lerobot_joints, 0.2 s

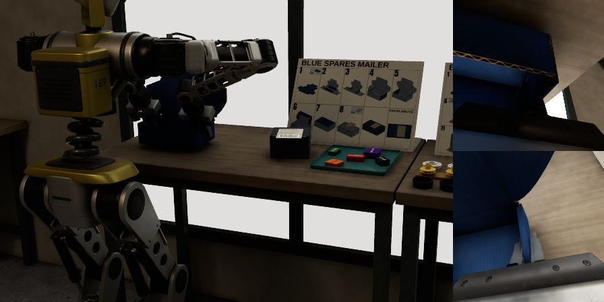R joints 86 32 -116 116 34 -70 102, 466 -103 43, 61 0 -79, 1 -100 0, 9. L joints 84 34 -109 112 45 -70 -87, 470 107 42, 50 1 -87, -1 100 0, 9. Torso joints 379. Base. Camera -1331 -1031 541, 87 41 -27, 42 -91 -3
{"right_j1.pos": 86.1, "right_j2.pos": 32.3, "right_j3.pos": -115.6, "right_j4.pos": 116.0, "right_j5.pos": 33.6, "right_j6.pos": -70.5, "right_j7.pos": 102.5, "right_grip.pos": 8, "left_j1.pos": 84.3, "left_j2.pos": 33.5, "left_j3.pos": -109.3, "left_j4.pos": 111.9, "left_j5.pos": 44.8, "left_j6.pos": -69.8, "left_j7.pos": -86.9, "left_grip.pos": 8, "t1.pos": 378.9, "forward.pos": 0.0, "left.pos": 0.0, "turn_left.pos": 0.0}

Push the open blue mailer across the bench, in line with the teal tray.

{"right_j1.pos": 86.0, "right_j2.pos": 32.3, "right_j3.pos": -115.5, "right_j4.pos": 116.2, "right_j5.pos": 33.1, "right_j6.pos": -70.4, "right_j7.pos": 102.8, "right_grip.pos": 0, "left_j1.pos": 84.3, "left_j2.pos": 33.2, "left_j3.pos": -109.3, "left_j4.pos": 111.6, "left_j5.pos": 45.1, "left_j6.pos": -70.2, "left_j7.pos": -86.8, "left_grip.pos": 0, "t1.pos": 378.9, "forward.pos": 1.4, "left.pos": 0.0, "turn_left.pos": 0.0}
